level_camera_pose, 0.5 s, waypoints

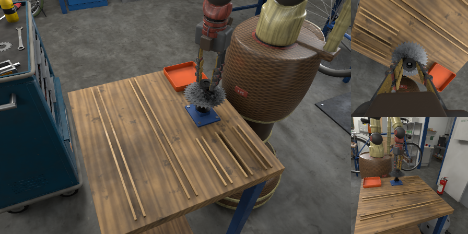R 114 512 678, 0 100 0, -84 0 55, 42. Base. Camera 668, 2 71 70, 100 -3 0
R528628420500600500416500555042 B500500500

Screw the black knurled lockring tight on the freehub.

R528628419500600500510500600038
